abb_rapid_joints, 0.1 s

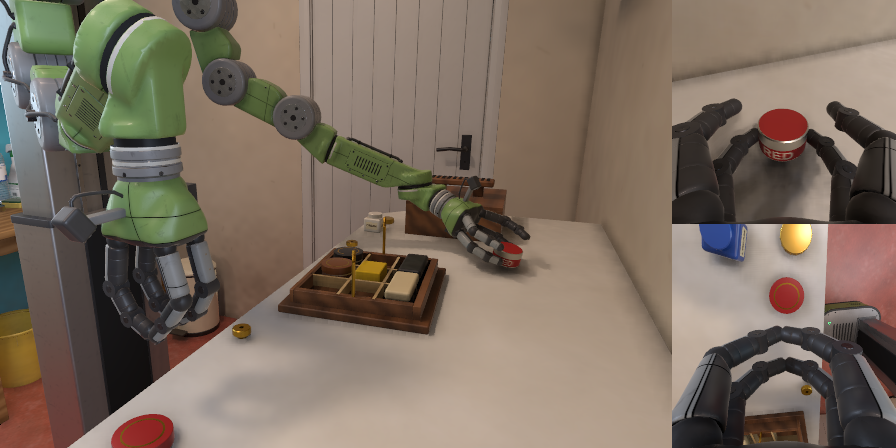R joints 30 -16 75 48 129 137 -77, 447 -407 114, 1 1 -100, -100 8 -1, 0, tips 18 -6 143, 18 4 140, -18 6 141, -18 -4 140. L joints 14 16 36 16 93 -42 3, 750 206 47, 84 -40 -38, -43 -90 0, 85, tips 18 50 147, 18 -50 147, -18 -33 150, -18 31 151. Torso joints 840. Base. Camera 762 -740 333, -36 90 -26, 93 37 0
T_ROB_R: MoveAbsJ [29.8,-15.9,75.5,47.9,129.0,136.5,-76.7], vmax, fine, tool0;
T_ROB_R: g_MoveTo 0.0;
T_ROB_R: Set_thumb [18.0,-6.5,142.6];
T_ROB_R: Set_index [18.4,3.7,139.7];
T_ROB_R: Set_middle [-18.4,6.3,140.6];
T_ROB_R: Set_ring [-18.4,-4.2,140.2];
T_ROB_L: MoveAbsJ [13.5,16.3,35.9,15.9,93.4,-42.0,3.0], vmax, fine, tool0;
T_ROB_L: g_MoveTo 84.9;
T_ROB_L: Set_thumb [18.1,50.5,146.8];
T_ROB_L: Set_index [18.4,-50.4,146.7];
T_ROB_L: Set_middle [-18.4,-33.1,150.5];
T_ROB_L: Set_ring [-18.4,30.9,150.7];
Set_torso [839.8];
Set_base [0.0,0.0,0.0];

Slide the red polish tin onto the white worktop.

T_ROB_R: MoveAbsJ [29.5,-15.9,75.5,47.8,128.6,136.8,-76.2], vmax, fine, tool0;
T_ROB_R: Set_thumb [18.4,10.0,134.5];
T_ROB_R: Set_index [18.4,-15.8,130.2];
T_ROB_R: Set_middle [-18.4,-15.3,130.1];
T_ROB_R: Set_ring [-18.4,16.7,129.7];
T_ROB_L: MoveAbsJ [13.5,16.0,36.2,15.9,93.2,-41.9,3.2], vmax, fine, tool0;
T_ROB_L: g_MoveTo 85.0;
T_ROB_L: Set_thumb [18.1,50.2,146.8];
T_ROB_L: Set_index [18.4,-50.6,146.7];
T_ROB_L: Set_middle [-18.4,-13.3,146.2];
T_ROB_L: Set_ring [-18.4,10.6,146.4];
Set_base [-0.1,0.0,0.0];
